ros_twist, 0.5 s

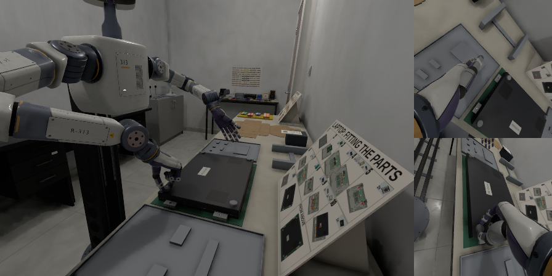R 383 -191 36, -1 1 -100, 49 87 0, 8, tips 11 30 124, 18 62 126, 6 44 70, -10 41 63, -21 40 57. L 465 256 110, 30 -81 -50, -54 -58 61, 30, tips 56 -104 74, 27 -143 97, 4 -154 102, -18 -145 97, -40 -123 85. Base. Camera 688 -690 380, -31 90 -30, 94 33 3

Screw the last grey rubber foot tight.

right_twist: {linear: {x: 0.000, y: 0.000, z: 0.000}, angular: {x: 0.00, y: 0.00, z: 0.00}}
right_gripper: {position: 0.016}
right_thumb: {thumb_x: -0.008, thumb_y: -0.031, thumb_z: 0.007}
right_index: {index_x: 0.001, index_y: 0.029, index_z: 0.006}
right_middle: {middle_x: 0.000, middle_y: 0.000, middle_z: 0.000}
right_ring: {ring_x: 0.000, ring_y: 0.000, ring_z: 0.000}
right_little: {little_x: 0.000, little_y: 0.000, little_z: 0.000}
left_twist: {linear: {x: 0.000, y: 0.000, z: 0.000}, angular: {x: 0.00, y: 0.00, z: 0.00}}
left_gripper: {position: 0.029}
left_thumb: {thumb_x: 0.000, thumb_y: 0.000, thumb_z: 0.000}
left_index: {index_x: 0.000, index_y: 0.000, index_z: 0.000}
left_middle: {middle_x: 0.000, middle_y: 0.000, middle_z: 0.000}
left_ring: {ring_x: 0.000, ring_y: 0.000, ring_z: 0.000}
left_little: {little_x: 0.000, little_y: 0.000, little_z: 0.000}
cmd_vel: {linear: {x: 0.000, y: 0.000}, angular: {z: 0.000}}
